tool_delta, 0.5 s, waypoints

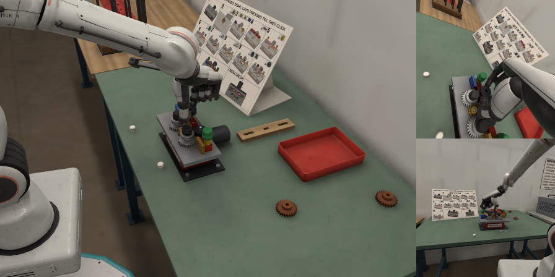R -46 649 901, 0 100 0, 32 0 95, 17, tips 23 39 154, 25 90 156, 9 64 89, -14 60 80, -32 59 72. Base. Camera 755, 0 64 77, 100 0 0

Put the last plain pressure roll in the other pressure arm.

R499501502500500500485t501507498i501493497m500500500r500501499l500500500
